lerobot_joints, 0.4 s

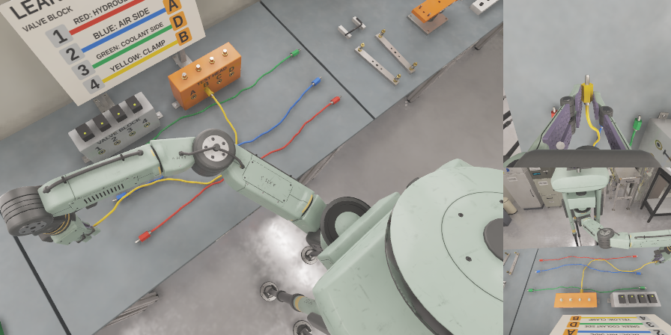R joints -17 107 -86 63 103 -101 -11, 628 480 85, 0 0 -100, 100 4 0, 17. Torso joints 581. Base. Camera 313 264 902, 22 -26 -94, -63 -78 7
{"j1.pos": -17.4, "j2.pos": 106.6, "j3.pos": -86.0, "j4.pos": 62.7, "j5.pos": 103.1, "j6.pos": -101.0, "j7.pos": -10.5, "grip.pos": 14, "t1.pos": 580.8, "forward.pos": 0.0, "left.pos": 0.0, "turn_left.pos": 0.0}

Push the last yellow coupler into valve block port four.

{"j1.pos": -15.4, "j2.pos": 106.6, "j3.pos": -85.5, "j4.pos": 64.4, "j5.pos": 103.2, "j6.pos": -101.0, "j7.pos": -7.1, "grip.pos": 0, "t1.pos": 580.8, "forward.pos": 0.0, "left.pos": 0.0, "turn_left.pos": 0.0}
